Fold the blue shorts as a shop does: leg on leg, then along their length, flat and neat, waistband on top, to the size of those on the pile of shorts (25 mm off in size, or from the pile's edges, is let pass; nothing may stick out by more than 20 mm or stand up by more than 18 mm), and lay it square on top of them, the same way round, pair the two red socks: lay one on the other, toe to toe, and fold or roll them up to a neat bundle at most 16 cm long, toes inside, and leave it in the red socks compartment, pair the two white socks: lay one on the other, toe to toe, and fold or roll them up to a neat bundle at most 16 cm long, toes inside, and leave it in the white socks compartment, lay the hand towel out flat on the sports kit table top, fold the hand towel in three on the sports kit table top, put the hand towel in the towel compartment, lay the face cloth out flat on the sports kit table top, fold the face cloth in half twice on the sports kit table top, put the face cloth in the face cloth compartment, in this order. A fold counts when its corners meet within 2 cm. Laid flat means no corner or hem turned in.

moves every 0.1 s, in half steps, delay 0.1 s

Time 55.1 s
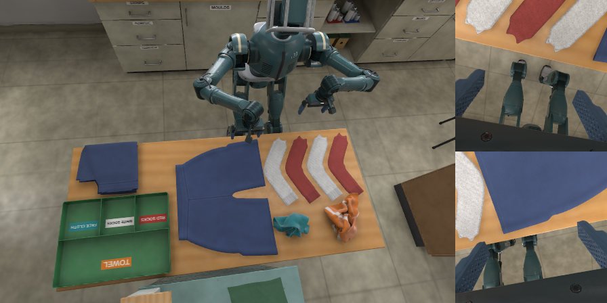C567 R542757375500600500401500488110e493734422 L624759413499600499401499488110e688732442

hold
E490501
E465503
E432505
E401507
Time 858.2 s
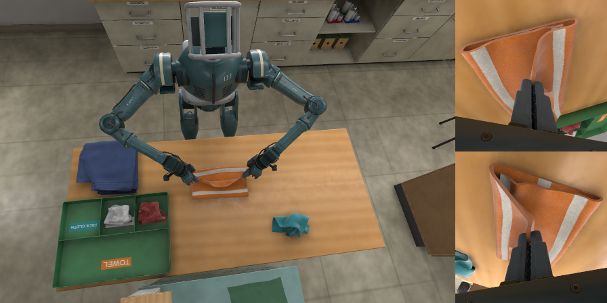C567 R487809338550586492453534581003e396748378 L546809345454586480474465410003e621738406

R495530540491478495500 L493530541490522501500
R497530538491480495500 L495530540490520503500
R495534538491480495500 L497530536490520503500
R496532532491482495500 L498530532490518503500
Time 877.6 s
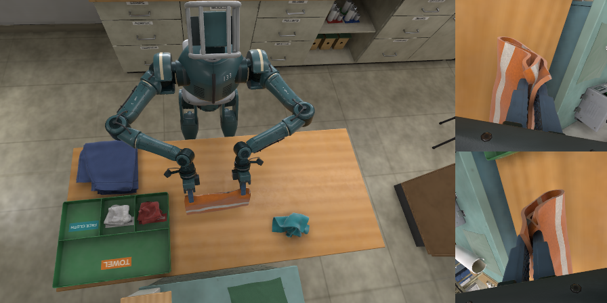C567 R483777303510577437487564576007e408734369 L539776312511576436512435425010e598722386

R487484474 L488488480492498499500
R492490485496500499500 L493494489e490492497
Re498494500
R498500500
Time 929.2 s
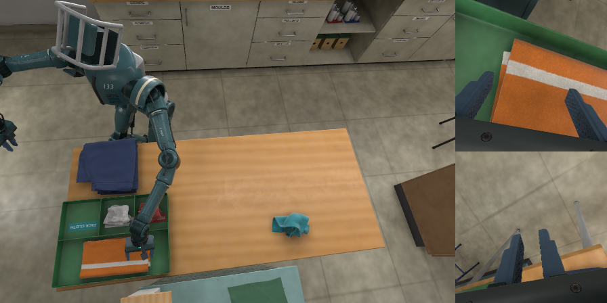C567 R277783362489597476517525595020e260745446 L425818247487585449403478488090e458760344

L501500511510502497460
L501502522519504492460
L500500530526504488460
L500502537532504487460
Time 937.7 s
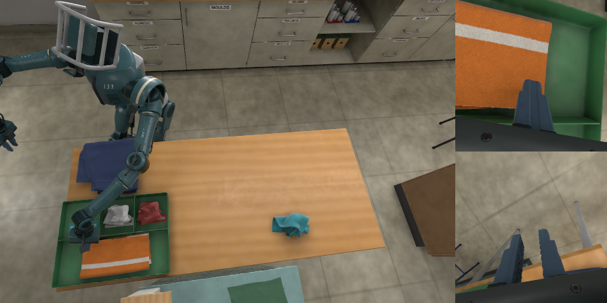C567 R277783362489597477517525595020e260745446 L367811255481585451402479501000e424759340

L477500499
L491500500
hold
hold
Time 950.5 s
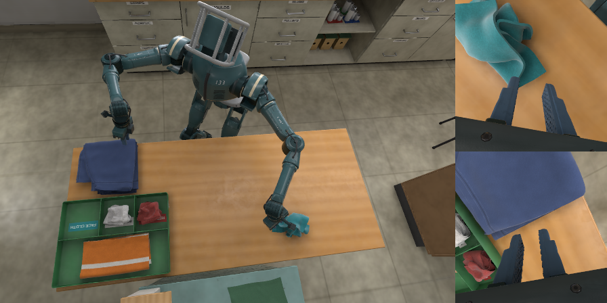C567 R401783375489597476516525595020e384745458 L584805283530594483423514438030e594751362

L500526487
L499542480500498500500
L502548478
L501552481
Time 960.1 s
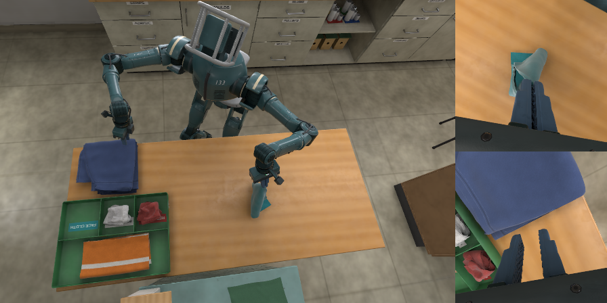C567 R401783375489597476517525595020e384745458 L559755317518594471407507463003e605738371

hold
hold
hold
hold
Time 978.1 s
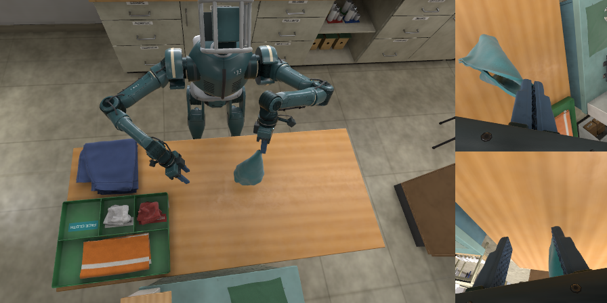C567 R479773330553582477494530595050e397740394 L553723342506588453468457416002e611704400

R505508505508502485500 L500500502498474514500
R507508505508502485500 L502498500498474514500
R509508507510500485500 L502498500498474514500
R509508507510500485500 L502498500498474514500
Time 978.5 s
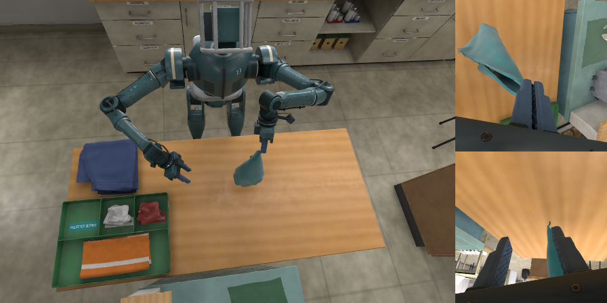C567 R480774331562577482498525597050e396742396 L553723342506588453489454412002e611704400

R509508509508500487500 L500500502498474514500
R509508509508502487500 L500500502498472514500
R509508507508502485500 L500500502498472514500
R509508507510502485500 L500498502498474514500e502494504
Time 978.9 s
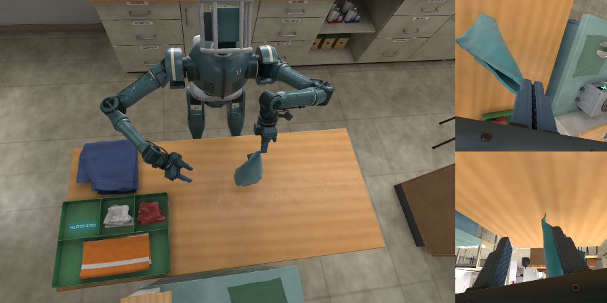C567 R482776332568572485500520598050e395744397 L553723342506588453509453412002e612705400

R509508507510500485500 L498500502498474514500
R509506509508500485500 L500500502498474514500
R511506509508502487500 L500500502498474514500
R511506507510502487500 L500500502498474514500
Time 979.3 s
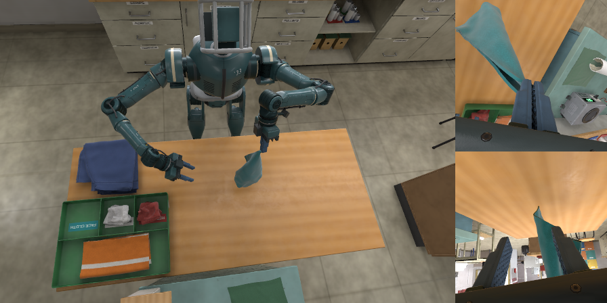C567 R484777334576564490503512599050e395747398 L553722343506588453533454418002e612704401

R511506505510500485500 L500500502498474514500
R511506505508500485500 L500500500498474514500
R509508505508502485500 L500500500498472514500
R509508507508502487500 L500500500498472514500
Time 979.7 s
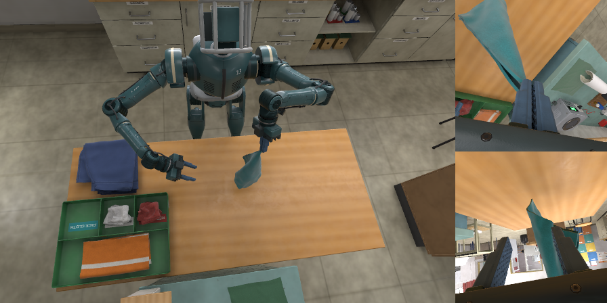C567 R486779335583556493505506600050e395750399 L554723343506588453553457426002e612704401

R511506509508500485500 L500500500498474514500
R511504509504500484500 L500500500498474514500
R509506509502500484500 L500500500498474514500
R507504507500500484500 L500498502498474514500
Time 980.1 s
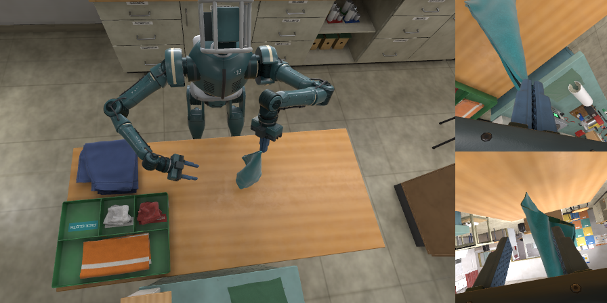C567 R489780337588547495506501600050e395753400 L554723343506588454570463439002e612704401

R507506507500500484500 L500498502498474514500
R509506509500500484500 L500500500498474514500
R509506509500500484500e499512508 L500500500498474514500
R509504507498500484500 L500500502498474514500
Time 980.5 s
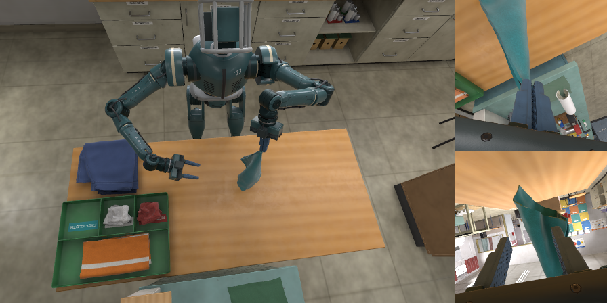C567 R490781339593536495506500600050e395757403 L554723343506588454584470454002e612704401

R507504505498500484500 L500500502498474514500
R509504505500500484500 L500500502498472514500
R509506507500500484500 L500500502498472514500
R507506509500500484500 L500500502498474514500
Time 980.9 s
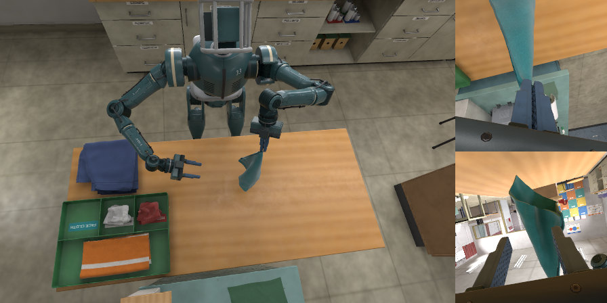C567 R492782340597525494506500600050e395760404 L554723344506589454594479472002e612705401

R507504509498500484500 L500500502498474514500
R509502509498500484500 L500500502498474514500
R509502509500500484500 L500500502498474514500
R509504509500500484500 L500500502498474514500
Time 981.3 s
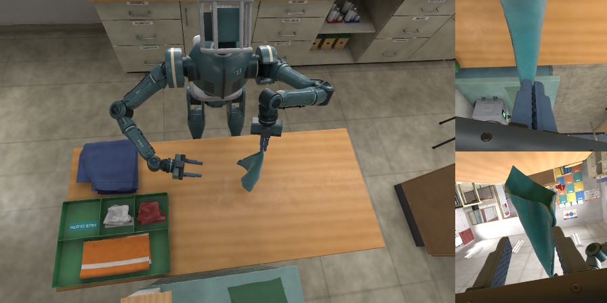C567 R494783342599513494506500600050e396765406 L554723344506589454599489491002e612705401

R507502507500500486500 L500500502499476512500
R505502507500500486500 L502498502499480510500
R503502504499500488500 L502498502499484508500
R503502504499500492500 L500498500499486506500
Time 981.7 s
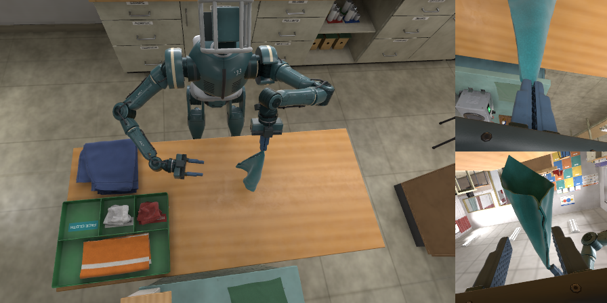C567 R495783344600502494506500600050e398770408 L554722345506589454600497507002e612705401

R502500502 L500500500500492504500
L500500500
hold
hold
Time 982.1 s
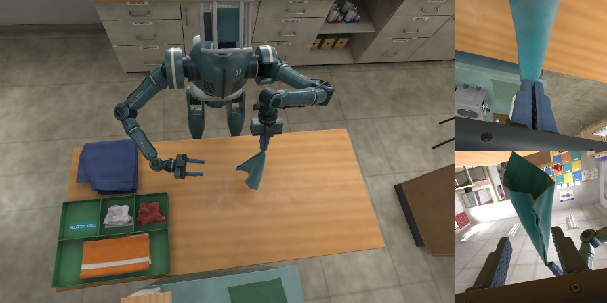C567 R495783344600500494506501600050e398772409 L554722345506589454599500512002e612705401

hold
hold
hold
hold
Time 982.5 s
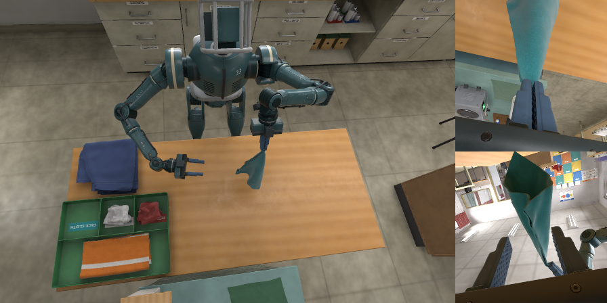C567 R495783344600500494506500600050e398772409 L554722345506589454599500512002e612705401

hold
hold
hold
hold
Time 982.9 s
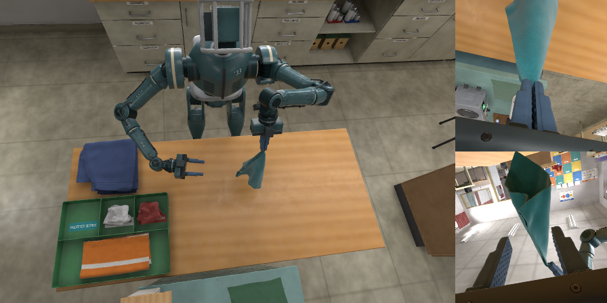C567 R495783344600500494506500600050e398772409 L554722345506589454599499512002e612705401

hold
hold
hold
hold
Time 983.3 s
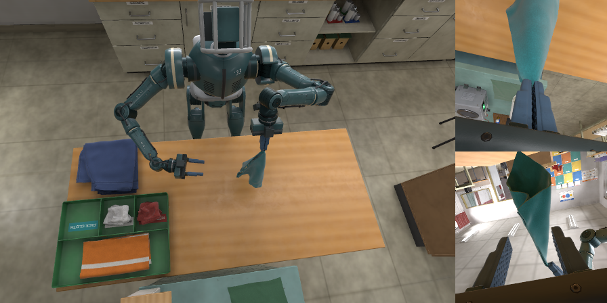C567 R495783344600500494506500600050e398772409 L554722345506589454599499512002e612705401

hold
R510492481500494504474
R523482460499488506500
R535476448499482510500
R541480449498480514500
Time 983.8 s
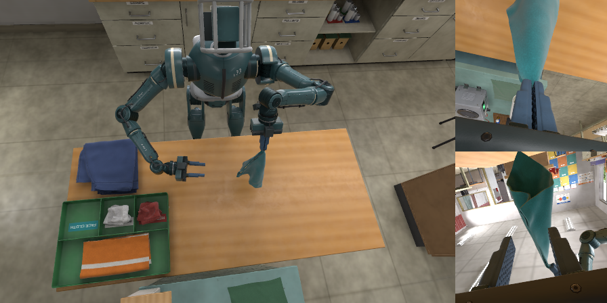C567 R497781340600502499501501600038e402772404 L554722345506589454599499512002e612705401

R542482453498478514500
R543486459498478514500
R547490463496476514500
R548492470496478514500
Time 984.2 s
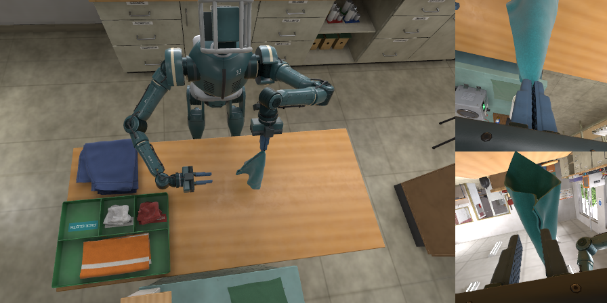C567 R506778330598511515485501599024e416767388 L554722345506589454599499512002e612705401

R547494480498478514500
R546494489498478514500
R546500500496478514500
R548506506495480511500
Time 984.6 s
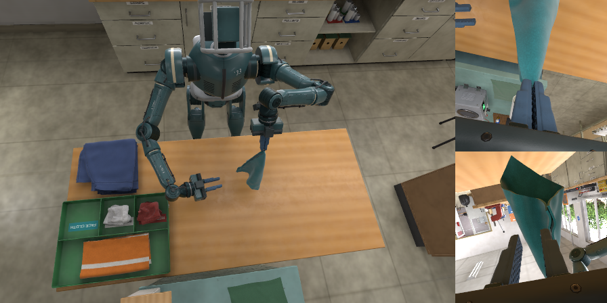C567 R516776325593521531468500595024e433761376 L554722345506589454599499512002e612705401

R545512514497484510500
R538518521497486508500
R530516522497488506500
R524512519498490504500
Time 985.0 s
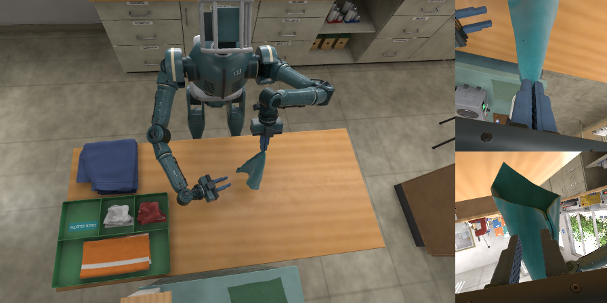C567 R526779328586528542456500590024e445758372 L554722345506589454599499512002e612705401

R513506510
R504502502
hold
hold
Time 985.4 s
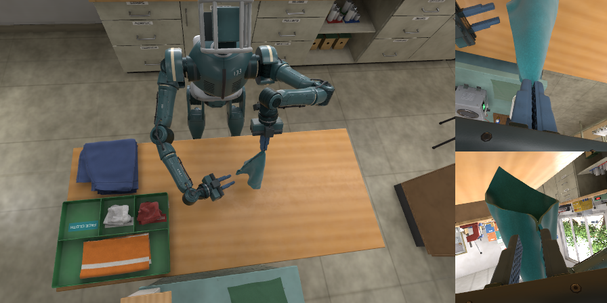C567 R529780331584530546452500588024e448758372 L554722345506589454599499512002e612705401

hold
hold
hold
hold
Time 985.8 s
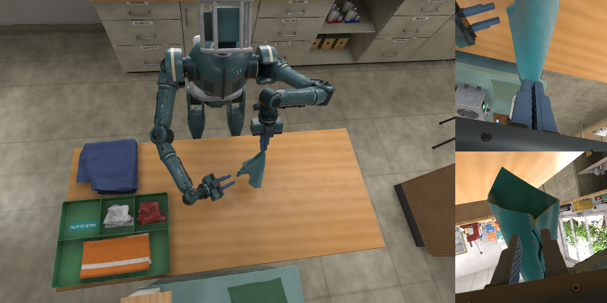C567 R529780331584530546452500588024e448758372 L554722345506589454599499512002e612705401

hold
R503506504
R507512509
R512514514
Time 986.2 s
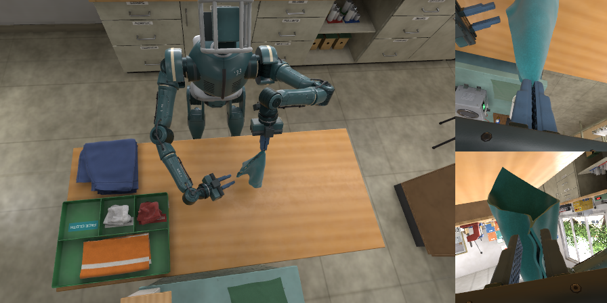C567 R529781331584530545452500588024e448758372 L554722345506589454599499512002e612705401

R514514516
R518514516
R518512516
R522510515
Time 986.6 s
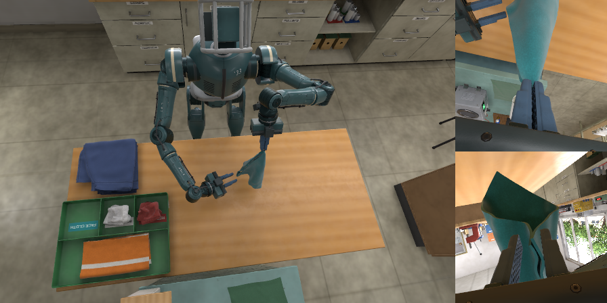C567 R532784334584530546452500588024e447761373 L554722345506589454599499512002e612705401

R522510515
R521506511
R513504508
hold
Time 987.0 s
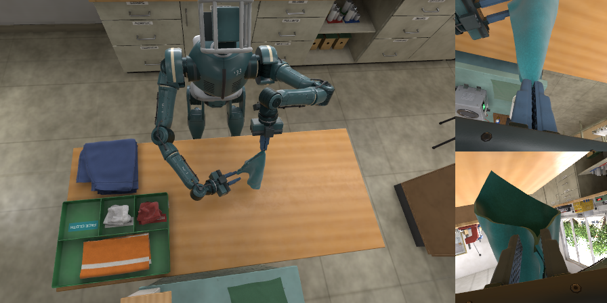C567 R537786337584530546452500588024e448762374 L554722345506589454599499512002e612705401

hold
hold
hold
hold
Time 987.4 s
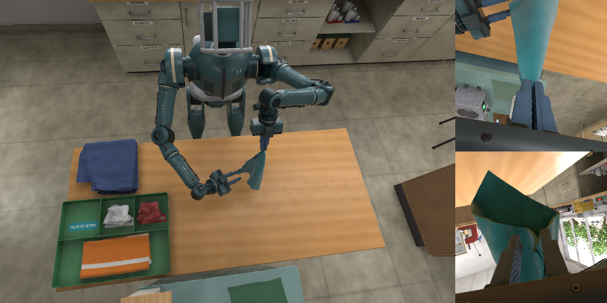C567 R537786337584530546452500588024e448762374 L554722345506589454599499512002e612705401

R500500500500500500487
R500500502
hold
hold
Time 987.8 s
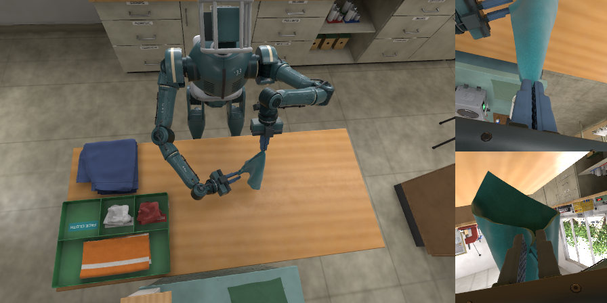C567 R537786337584530546452500588011e448762374 L554722345506589454599499512002e612705401

hold
hold
hold
hold
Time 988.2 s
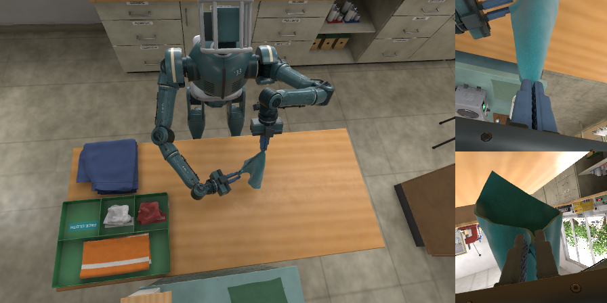C567 R537786337584530546452500588011e448763374 L554722345506589454599499512002e612705401

hold
hold
hold
hold
R500500504500500500512
